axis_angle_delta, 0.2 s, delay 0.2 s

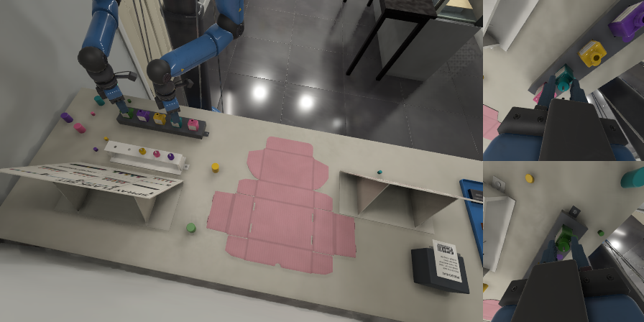R 311 -145 91, 0 0 -100, -73 -68 0, 31. L 310 71 90, 0 0 -100, -81 -59 0, 31. Base. Camera 813 396 827, -44 -3 -90, -18 98 6

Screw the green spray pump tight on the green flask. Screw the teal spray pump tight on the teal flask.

right position: 0.0 0.0 -0.1; rotation: 0.00 0.00 1.00 54.7
left position: 0.0 0.0 0.0; rotation: 0.00 0.00 1.00 55.2
base: 0.0 0.0 0.0
